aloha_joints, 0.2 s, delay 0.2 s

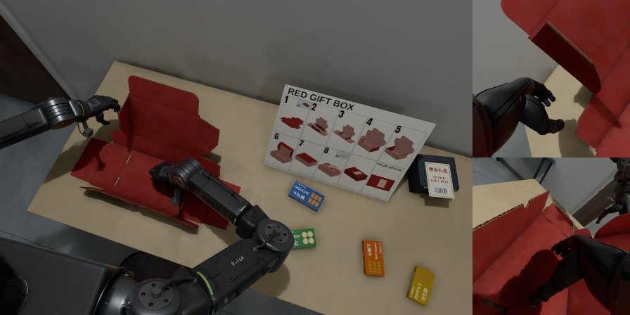R joints 46 40 -78 106 66 -47 -21, 408 -34 31, 1 1 -100, 17 98 2, 81, tips 13 -10 103, 17 89 104, 3 90 105, -10 90 102, -23 88 86. L joints 51 52 -67 103 42 -49 34, 564 189 110, 10 -3 -99, -92 37 -11, 36, tips 13 -15 104, 18 -64 105, 3 -63 106, -11 -64 102, -23 -65 92. Torso joints 751. Base. Camera 140 -334 1027, 38 9 -92, 24 -97 0
[0.884, 0.904, -1.161, 1.797, 0.732, -0.854, 0.598, 0.44, 0.013, -0.015, 0.104, 0.018, -0.064, 0.105, 0.003, -0.063, 0.106, -0.011, -0.064, 0.102, -0.023, -0.065, 0.092, 0.803, 0.697, -1.353, 1.856, 1.148, -0.817, -0.360, 1.00, 0.013, -0.010, 0.103, 0.017, 0.089, 0.104, 0.003, 0.090, 0.105, -0.010, 0.090, 0.102, -0.023, 0.088, 0.086, 0.751, 0.000, 0.000, 0.000]

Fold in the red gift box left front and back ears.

[0.880, 0.860, -1.150, 1.751, 0.697, -0.895, 0.665, 0.44, 0.013, -0.015, 0.105, 0.018, -0.064, 0.105, 0.003, -0.063, 0.105, -0.011, -0.063, 0.102, -0.023, -0.065, 0.092, 0.787, 0.682, -1.361, 1.827, 1.137, -0.796, -0.375, 0.99, 0.013, -0.010, 0.103, 0.018, 0.089, 0.105, 0.003, 0.089, 0.106, -0.010, 0.090, 0.102, -0.024, 0.088, 0.085, 0.751, 0.000, 0.000, 0.000]
